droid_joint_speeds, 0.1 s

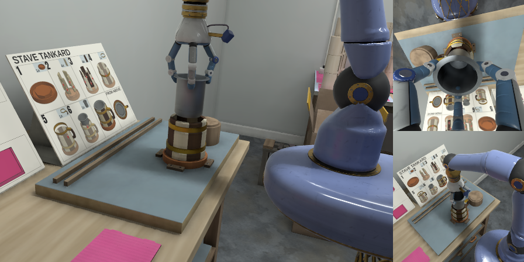R joints 7 9 8 108 -3 65 -47, 448 -1 1043, -2 -3 -100, 64 77 -3, 69, tips 0 -49 146, 35 19 146, -34 19 146. Torso joints 518. Base. Camera 179 833 1220, 26 -91 -33, -95 -31 9

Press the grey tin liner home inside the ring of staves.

[-0.01, 0.06, 0.00, 0.07, -0.02, -0.12, 0.03, 0.61, 0.000, 0.000, 0.000, 0.000, 0.000, 0.000, 0.000, 0.000, 0.000, 0.000, 0.000, 0.000, 0.00]
